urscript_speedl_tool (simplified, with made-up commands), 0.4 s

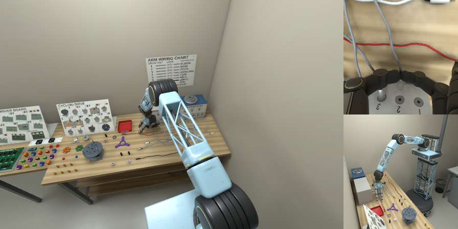R -177 1025 849, 8 99 13, -98 10 -15, 0, tips 0 -13 158, 30 115 165, 0 9 161, -30 117 163. Base. Camera 1075, 0 71 70, 100 0 0

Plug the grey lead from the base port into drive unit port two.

speedl(in_tool([-0.023, -0.001, 0.004, 0.00, 0.00, 0.00]), a=5)
rq_move(254)
set_thumb([0.000, 0.000, 0.000])
set_index([0.000, 0.000, 0.000])
set_middle([0.000, 0.000, 0.000])
set_ring([0.000, 0.000, 0.000])
set_base([0.000, 0.000, 0.000])
